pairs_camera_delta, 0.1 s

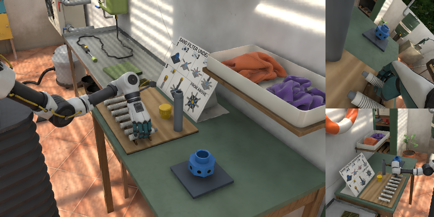R -78 102 1332, 1 85 52, 45 46 -76, 18, tips 16 30 124, 21 62 126, 4 63 125, -12 64 122, -28 59 109. Base. Camera 832, -1 -85 -53

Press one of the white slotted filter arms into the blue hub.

position x=+0 y=-18 z=-11 rotation rx=+0.0 ry=+0.1 rz=+0.1 grip=-15 thumb thumb_x=+2 thumb_y=+21 thumb_z=-7 index index_x=-1 index_y=-13 index_z=-4 middle middle_x=+0 middle_y=-6 middle_z=-2 ring ring_x=+0 ring_y=-3 ring_z=-1 little little_x=+0 little_y=+0 little_z=+0 | base forward=+0 left=+0 turn_left=+0.0
